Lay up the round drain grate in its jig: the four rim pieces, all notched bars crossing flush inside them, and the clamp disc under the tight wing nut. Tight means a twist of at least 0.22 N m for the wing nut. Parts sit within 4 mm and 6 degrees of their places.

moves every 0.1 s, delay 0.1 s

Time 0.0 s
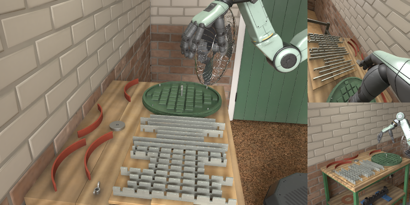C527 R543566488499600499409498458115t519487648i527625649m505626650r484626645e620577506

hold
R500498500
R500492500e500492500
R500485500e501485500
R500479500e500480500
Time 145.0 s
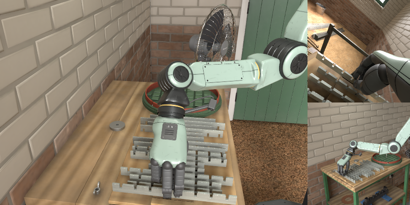C527 R508616376497600493483493402000t520548647i530567649m508567649r487552567e590558440

hold
R501500499
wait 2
R500500500
hold
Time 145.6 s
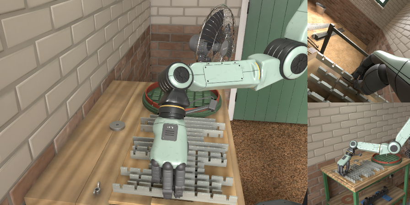C527 R508616375497600493483493402000t520548647i530567649m508567649r487552567e590558440

R499500500
hold
R500499500
R501499500
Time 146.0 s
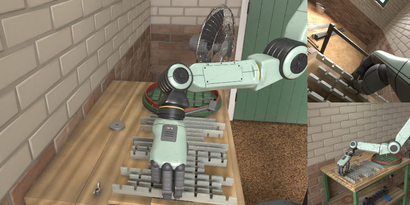C527 R508617375497600493483493402000t520548647i530567649m508567649r487552567e590558440

hold
hold
hold
R500500500
hold
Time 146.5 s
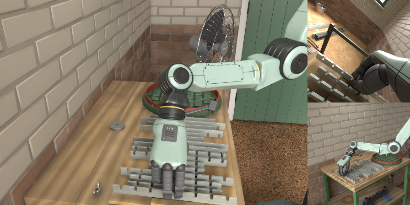C527 R508617375497600493483493402000t520548647i530567649m508567649r487552567e590558440

R500500500
R501501500
R501502500
hold
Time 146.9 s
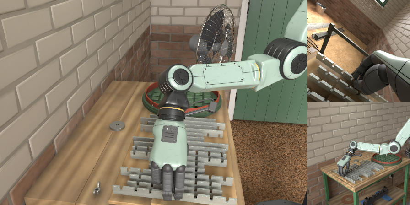C527 R508618375497600493483493402000t520548647i530567649m508567649r487552567e590558440

R500500500
R500501500
R500501500
R500501500
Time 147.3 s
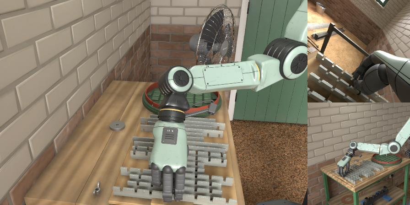C527 R508619375497600493483493402000t520548647i530567649m508567649r487552567e590558440

hold
R500500501
hold
R500501500
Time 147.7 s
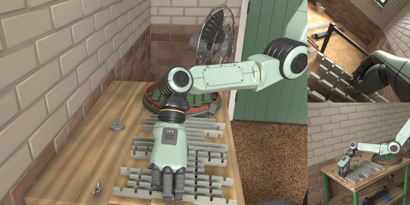C527 R508619375497600493484493402000t520548647i530567649m508567649r487552567e590558440

hold
hold
Rt501512496i499496499m499494498
R499501499t500504499i500499500m500498499
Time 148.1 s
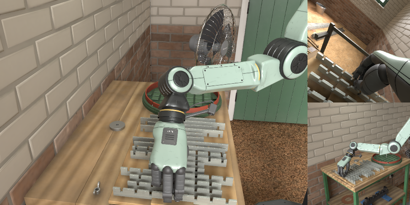C527 R508619375497600493483493402000t520548647i530567649m508567649r487552567e590558440

R499501498t500499500i500501500m500501500
hold
Ri500501500m500501500
R500501499t500500499i500501500m500501500
